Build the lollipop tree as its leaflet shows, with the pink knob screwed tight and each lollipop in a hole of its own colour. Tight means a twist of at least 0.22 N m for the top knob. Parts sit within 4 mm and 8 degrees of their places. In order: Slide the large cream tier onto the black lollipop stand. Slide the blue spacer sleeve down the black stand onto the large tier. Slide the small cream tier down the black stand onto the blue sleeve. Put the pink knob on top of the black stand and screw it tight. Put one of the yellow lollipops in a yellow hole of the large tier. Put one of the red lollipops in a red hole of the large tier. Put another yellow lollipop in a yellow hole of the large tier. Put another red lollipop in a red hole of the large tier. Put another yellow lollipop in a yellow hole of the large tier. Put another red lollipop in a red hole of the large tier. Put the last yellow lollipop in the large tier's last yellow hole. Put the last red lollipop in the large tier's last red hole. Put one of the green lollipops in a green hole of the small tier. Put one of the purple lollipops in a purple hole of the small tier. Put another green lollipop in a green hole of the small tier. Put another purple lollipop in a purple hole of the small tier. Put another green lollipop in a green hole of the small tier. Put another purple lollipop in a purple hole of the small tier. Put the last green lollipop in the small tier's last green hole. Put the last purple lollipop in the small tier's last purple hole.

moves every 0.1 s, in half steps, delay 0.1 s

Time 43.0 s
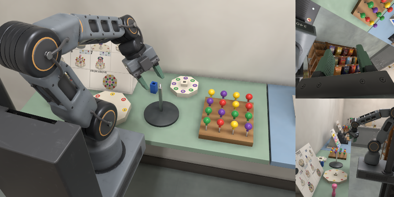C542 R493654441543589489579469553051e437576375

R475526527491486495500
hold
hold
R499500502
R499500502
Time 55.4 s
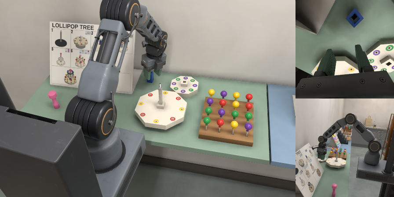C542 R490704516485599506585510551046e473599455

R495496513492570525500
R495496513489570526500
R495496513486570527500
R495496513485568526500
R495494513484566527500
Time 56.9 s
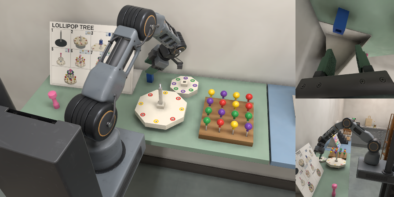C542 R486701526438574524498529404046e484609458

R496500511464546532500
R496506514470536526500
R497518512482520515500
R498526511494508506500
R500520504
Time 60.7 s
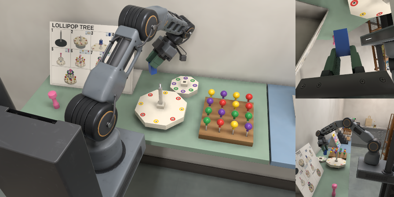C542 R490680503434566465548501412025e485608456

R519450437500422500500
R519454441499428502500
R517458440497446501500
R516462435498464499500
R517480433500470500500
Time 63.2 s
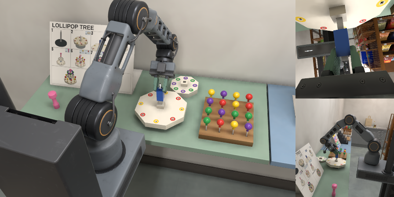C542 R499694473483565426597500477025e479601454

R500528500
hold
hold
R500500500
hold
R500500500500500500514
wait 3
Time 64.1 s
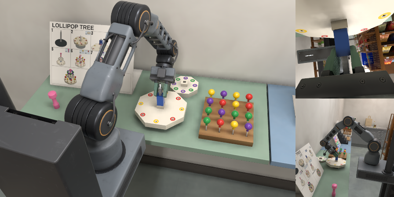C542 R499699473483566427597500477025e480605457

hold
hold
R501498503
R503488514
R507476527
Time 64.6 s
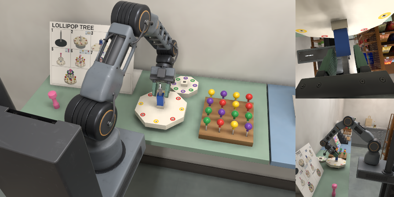C542 R499698473483566427597500477039e480605457

R513468545
R520468556502498504509
R525486555515484514500
R530504548531468526500
R532516545541456534500
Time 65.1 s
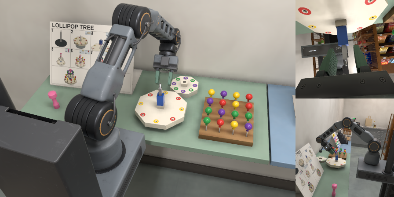C542 R503692485483568429598505482039e481608459

R535522547543448533500
R534524548544444531500
R532520547544442528500
R533518546544440524500
R533518546544436519500
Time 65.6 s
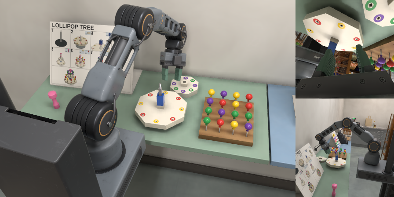C542 R512697497489587452589530535048e483609458

R533520546543434514500
R534520548540434510500
R535520551538434506500
R535520551537434504500
R530522544531446500500
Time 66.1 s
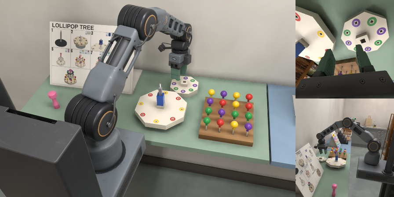C542 R521702510496598483547517587048e485609457

R524524533523460497500
R515532521513478498500
R508536510
R504524505
hold
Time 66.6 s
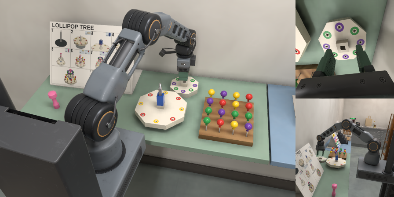C542 R526710518500600499518501598048e488613458

hold
hold
R500506493500502500500
R501514487501504498500
R503522488503504499500
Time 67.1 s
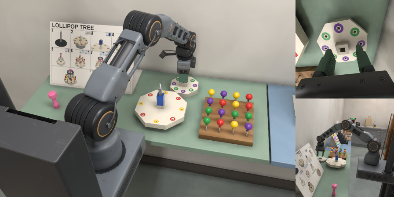C542 R526711517500600499519501598048e489614458

R502528492
R502530497500502500500
R501528498
R500516500
hold
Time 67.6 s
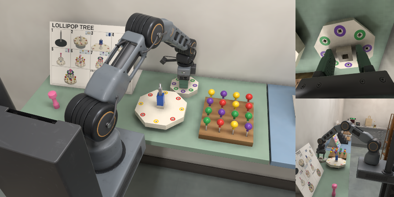C542 R527718516500600500521500598048e490617459

hold
R500500500500500500473
hold
hold
hold
hold
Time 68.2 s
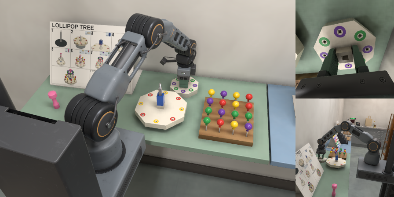C542 R527719516500600500521500598031e490617459

hold
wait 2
R500482500
R500460500
R495430492500498500500
R490408482499498502500
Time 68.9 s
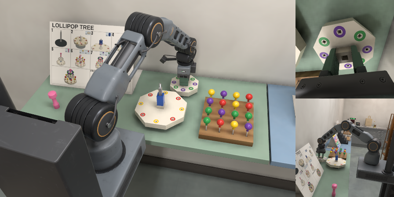C542 R527715516500600500521500598030e489615458

R479396469499500502500
R469394454
R461394444500502500500
R457396439500504500500
R456404434
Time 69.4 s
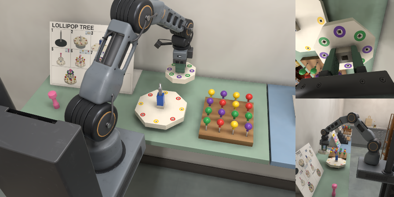C542 R521689507500600501521499598030e481594446

R452412429497502501500
R446434419497502501500
R442460414499502502500
R442488414499502502500
R447508424
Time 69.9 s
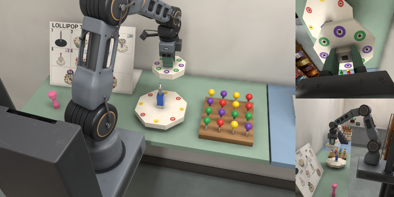C542 R507670487500600500523500597030e467577425

R465524449
R482528475
R495518492
R498506499500502500500
hold
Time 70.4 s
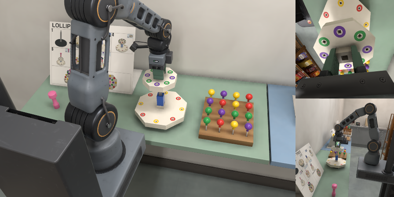C542 R500674475500600500524500597030e462574418

hold
R501506498
R499514497500502500500
R499524497
R500530500
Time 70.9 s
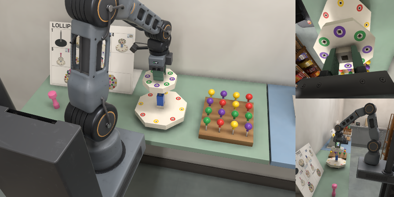C542 R500676475500600500525500597030e463575418

R500532500
R500534500
R500538500
R500542500
R500536500
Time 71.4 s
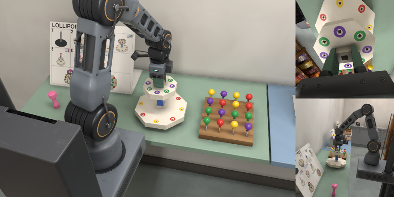C542 R500685475500600500525500597030e466577423

R500524500
R500512500
hold
hold
R500500500500500500514
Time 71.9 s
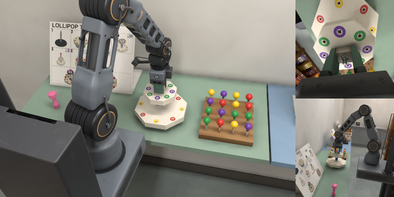C542 R500690475500600500525500597030e468578427

R500500500500500500512
hold
hold
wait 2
R500490500
R500472500
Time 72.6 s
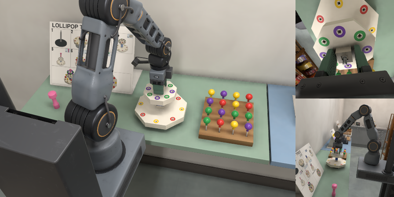C542 R500691475500600500525500597042e468578427

R493458500500500500510
R480452502500498500500
R454466507500494500500
R420490513500486500500
R395508516500480500500
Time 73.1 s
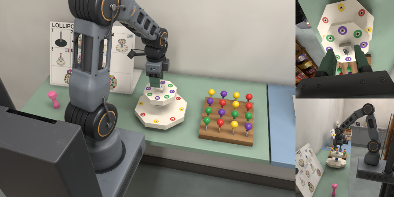C542 R495681476500600500524500597047e463575421

R382514518500476500500
R377516519500474500500
R375516518499472502500
R374516520501468503500
R374516520501468503500
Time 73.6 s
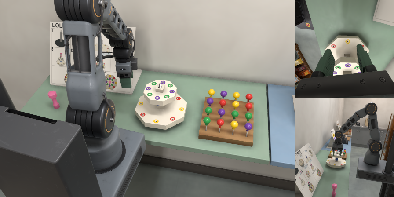C542 R464684481501600500502500600052e454574421

R376516521502468501500
R376516521502466501500
R374516520499466502500
R374516520499468502500
R374516520501468503500
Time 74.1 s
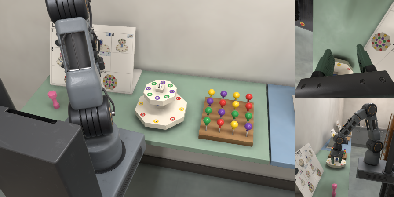C542 R431688486501600500472500596052e444577428

R374516520501470503500
R374516520499472502500
R374516520500474500500
R384518519502478501500
R402520516501482503500
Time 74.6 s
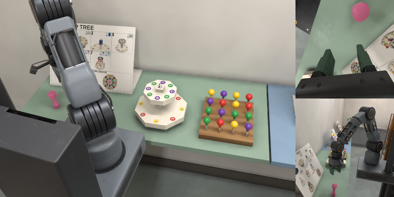C542 R398692491501600500448501585052e429584437

R432526513501488503500
R463534508
R486532503
hold
hold
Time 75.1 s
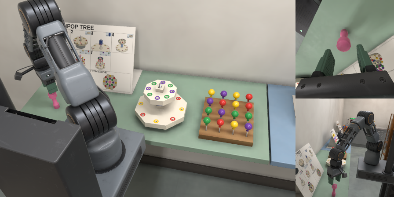C542 R382699493500600500441500580052e419592443

hold
hold
R500512500
R501524498
R499532497498498499500
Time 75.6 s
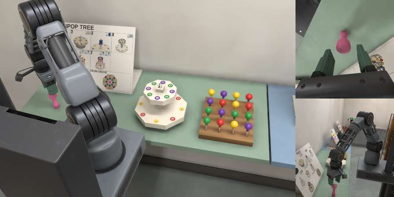C542 R382701493500600501441499580052e419592443

R499534497
R499532497
R501526498
R501514498
R500506500
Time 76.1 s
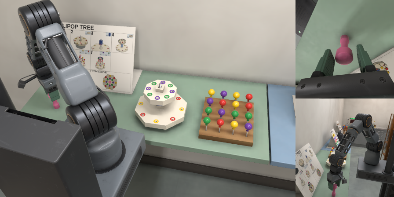C542 R382709492500600500440500580052e416597446

hold
R500500500500500500473
hold
hold
hold
hold
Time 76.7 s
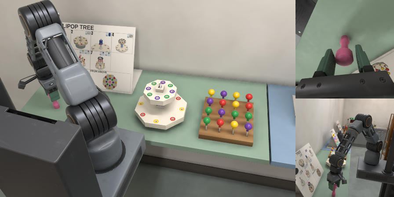C542 R382710492500600500440500580042e416597446

hold
hold
hold
R500480500
R503462499
R522454494
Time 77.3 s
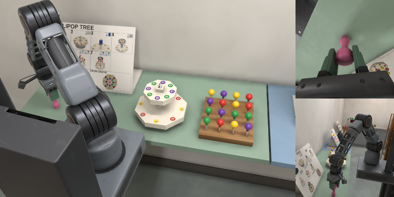C542 R382708492500600500440500580034e417596446

R546454493
R579456489
R605458484500498500500
R618458482
R620458483500498500500
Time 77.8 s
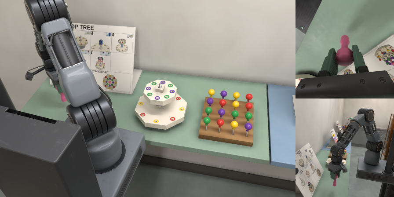C542 R397696490500600500439500580034e428586439

R620460483498498499500
R621460481498498499500
R621460481
R621458481501496498500
R620458483
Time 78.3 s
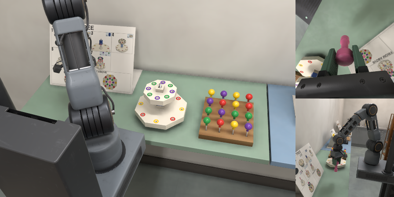C542 R429685485499600500438499579034e444576426

R621458484498496499500
R621460484
R621460481499498497500
R621460481501496498500
R620458483
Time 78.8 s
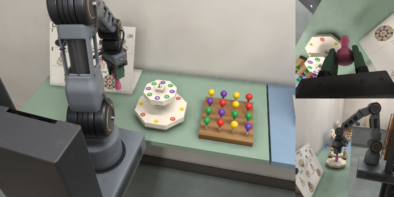C542 R461675481499600500436499577034e453573414

R621458484498498499500
R619460485498498499500
R609464486
R591474489499498497500
R558494493
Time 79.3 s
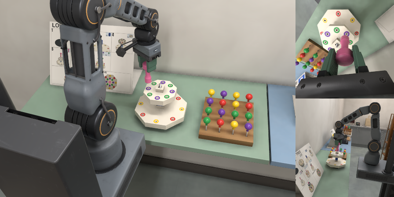C542 R491664476499600500435499576034e457572411

R530512497
R512514500
hold
hold
hold
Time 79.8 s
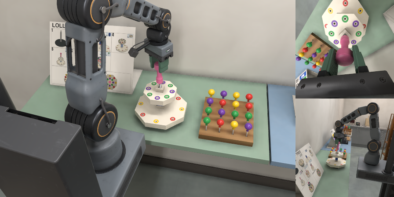C542 R500665475500600500434500575034e460573413

R502506501
R502512501
R502518501502500501500
R502520501
R500520500
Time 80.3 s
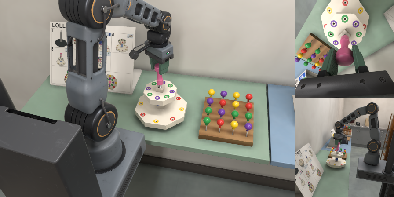C542 R500668475500600500434500575034e460573414

R500518500
hold
hold
hold
R502502501500550500500
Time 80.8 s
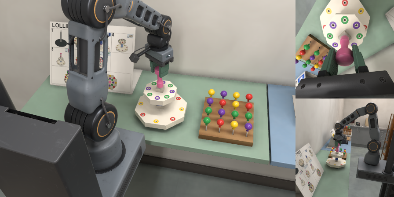C542 R500670475500600500434500575034e461574416

R502502501498598499500
R502502501499620497500
R502502501499622497500
R502502501498622499500
R502502501498622499500
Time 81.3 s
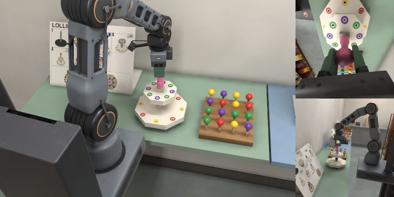C542 R500670475500600501517499599034e461574416

R502502501498622499500
R501502503498622499500
R501502503498622499500
R501502503498624499500
R501502503498624499500
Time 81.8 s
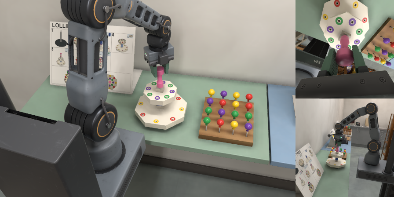C542 R500670475500600500596499529034e461574416

R502502504498622499500
R502502504498622499500
R503502502498622499500
R503502502498622499500
R503502502499622497500
